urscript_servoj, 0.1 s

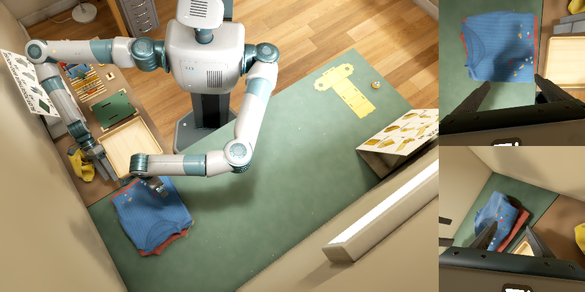R joints 87 93 -118 122 74 -13 58, 510 -420 126, 64 44 -63, -18 -72 -67, 80. L joints 92 -8 -92 79 -87 88 -138, 542 -193 211, 0 0 -100, -71 -70 0, 126. Torso joints 748. Base. Camera 827 88 1452, -35 -1 -94, -5 100 1
servoj([1.5252, 1.6230, -2.0677, 2.1360, 1.2984, -0.2303, 1.0056]) # right
rq_move(96) # right
servoj([1.6122, -0.1462, -1.6015, 1.3770, -1.5265, 1.5410, -2.4159]) # left
rq_move(4) # left
set_torso([0.748])
set_base([0.000, 0.000, 0.0000])

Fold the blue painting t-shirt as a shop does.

servoj([1.4935, 1.5989, -2.0757, 2.0828, 1.5523, -0.1397, 0.8871]) # right
rq_move(104) # right
set_base([0.000, 0.000, -0.0003])
